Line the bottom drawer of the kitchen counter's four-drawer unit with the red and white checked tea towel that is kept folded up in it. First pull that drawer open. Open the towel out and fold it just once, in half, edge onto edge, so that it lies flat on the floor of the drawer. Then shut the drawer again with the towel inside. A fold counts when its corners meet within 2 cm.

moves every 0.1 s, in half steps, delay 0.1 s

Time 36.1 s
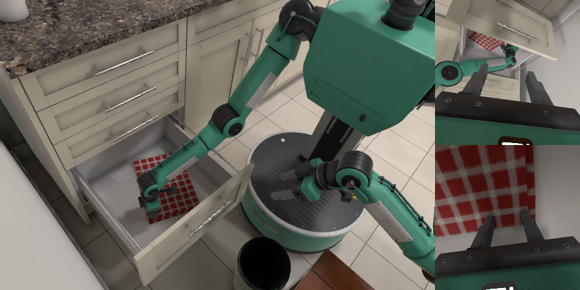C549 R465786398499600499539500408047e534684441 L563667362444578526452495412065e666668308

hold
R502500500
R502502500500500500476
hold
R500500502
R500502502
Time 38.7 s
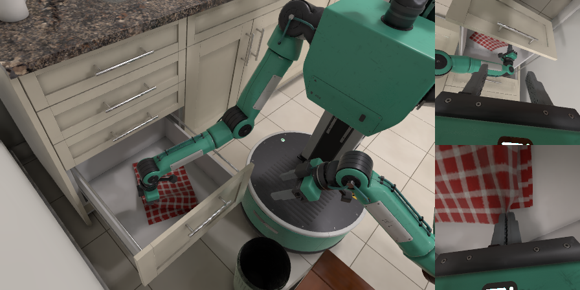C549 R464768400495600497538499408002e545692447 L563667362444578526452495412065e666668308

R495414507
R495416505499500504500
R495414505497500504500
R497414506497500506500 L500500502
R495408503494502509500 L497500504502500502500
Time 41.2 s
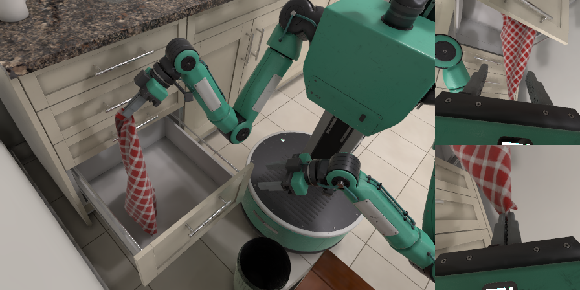C549 R456638396432563462531478407002e539683432 L554668371428562532459499409065e668678318

R497392495485504520500 L492500511503498507500
R497392495485504520500 L492500511503498505500
R497390495487504520500 L492498511505498505500
R497390495487504520500 L492498509505498507500
R499396496487504518500 L492500509503498507500
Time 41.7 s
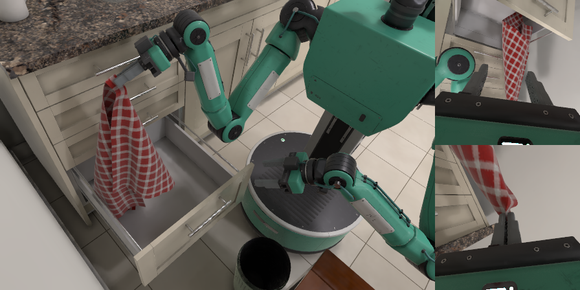C549 R455610394421545458532472409002e529672424 L551668374424557533461500408065e668680321

R499416496490504515500 L493500507501500504500
R500440498492504511500 L495498507502500502500
R500468500 L497498504502500502500
R502486502497500504500
hold
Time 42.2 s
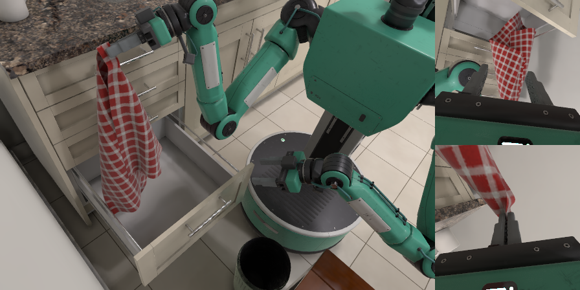C549 R454591393416533458532468411002e523663419 L550668375422553533461501408065e668682324

hold
R500500500
hold
R502498500
hold
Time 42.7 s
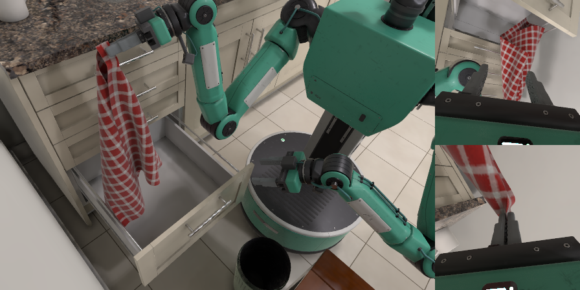C549 R454591393415532457533468411002e524663419 L550668375422553533461501408065e668682324

hold
hold
hold
hold
hold
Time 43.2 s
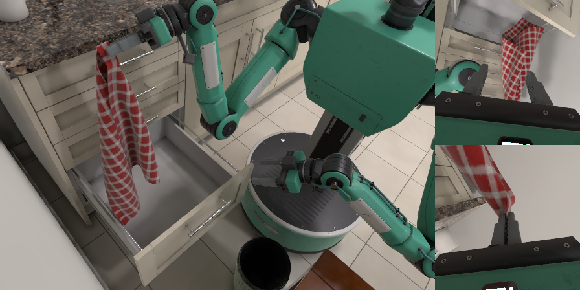C549 R454591393415532457533468411002e524663419 L550668375422553533461501408065e668682324

hold
hold
hold
hold
hold
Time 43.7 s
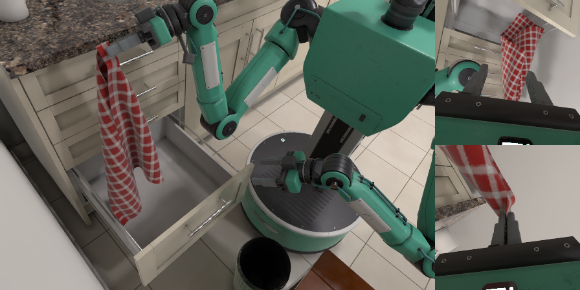C549 R454591393415532457533468411002e524663419 L550668375422553533461501408065e668682324

hold
hold
hold
hold
hold
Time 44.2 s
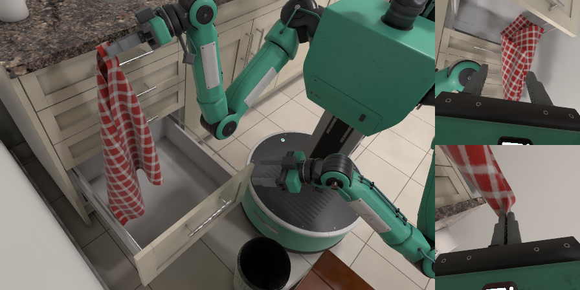C549 R454591393415532457533468411002e524663419 L550668375422553533461501408065e668682324

hold
hold
hold
hold
hold
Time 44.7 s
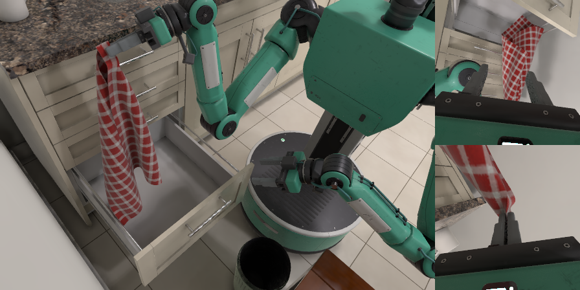C549 R454591393415532457533468411002e524663419 L550668375422553533461501408065e668682324

hold
hold
hold
hold
hold
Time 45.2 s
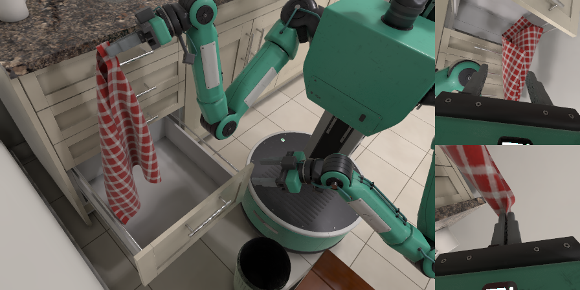C549 R454591393415532457533468411002e524663419 L550668375422553533461501408065e668682324

hold
hold
hold
hold
hold
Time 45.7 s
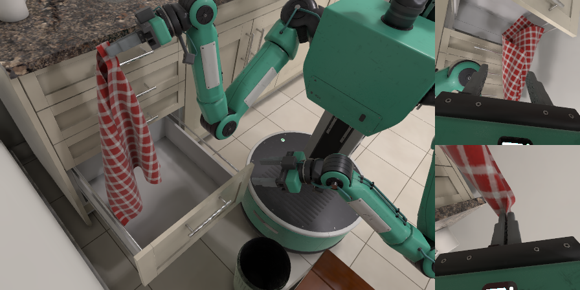C549 R454591393415532457533468411002e524663419 L550668375422553533461501408065e668682324

hold
hold
hold
hold
hold
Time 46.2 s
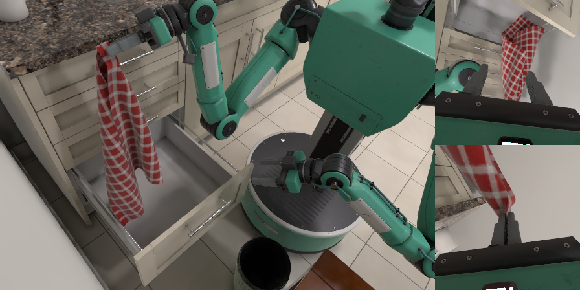C549 R454591393415532457533468411002e524663419 L550668375422553533461501408065e668682324

hold
hold
hold
hold
hold
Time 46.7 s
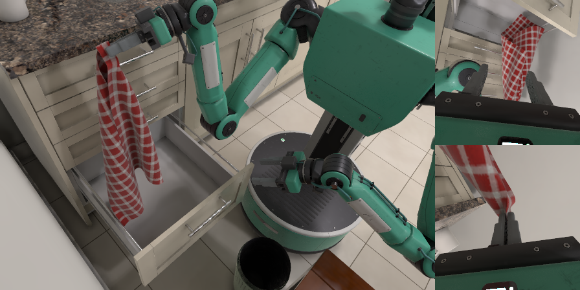C549 R454591393415532457533468411002e524663419 L550668375422553533461501408065e668682324

hold
hold
hold
hold
hold
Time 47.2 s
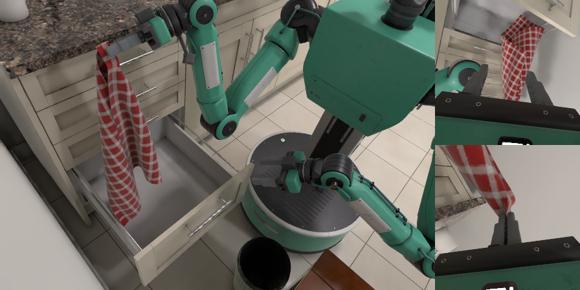C549 R454591393415532457533468411002e524663419 L550668375422553533461501408065e668682324

hold
hold
hold
hold
hold
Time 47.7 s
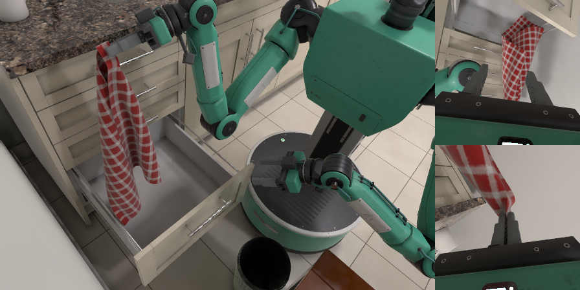C549 R454591393415532457533468411002e524663419 L550668375422553533461501408065e668682324

hold
hold
hold
hold
hold
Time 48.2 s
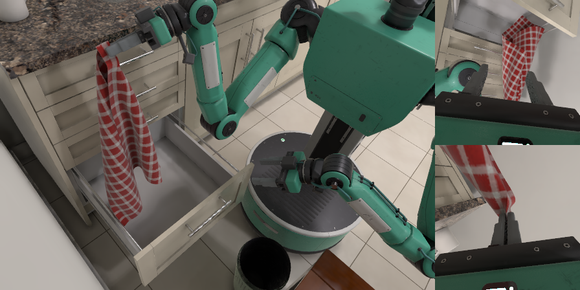C549 R454591393415532457533468411002e524663419 L550668375422553533461501408065e668682324

hold
hold
hold
hold
hold
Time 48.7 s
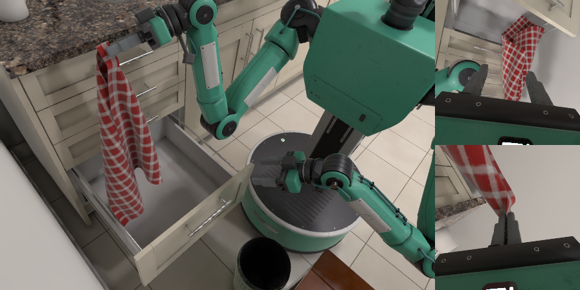C549 R454591393415532457533468411002e524663419 L550668375422553533461501408065e668682324

hold
hold
hold
hold
hold
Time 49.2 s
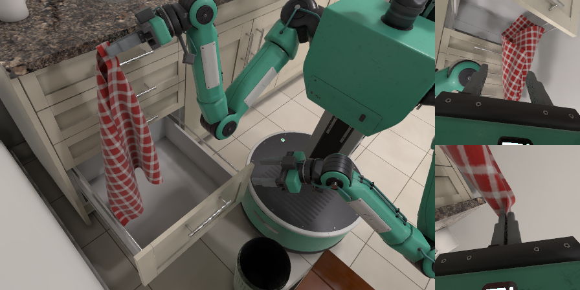C549 R454591393415532457533468411002e524663419 L550668375422553533461501408065e668682324

hold
R502500498500492500500 L493500495500502502500
R503500494498484502500 L482500489502504502500
R505502493498478502500 L470502483502506502500
R506502489497472504500 L461504477501508504497
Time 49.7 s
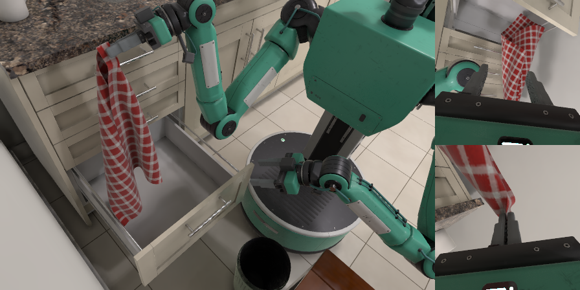C549 R455592392418532453537468413002e523663420 L548668374422552535460501408065e668681323

R506502487497468504500 L459504475501508504500
R506502489496468501500 L459504475501508504500
R508502489496468501500 L459504477501510504500
R508502489497468504500 L459504477503510505497
R508504489497468504500 L459504475503508505500
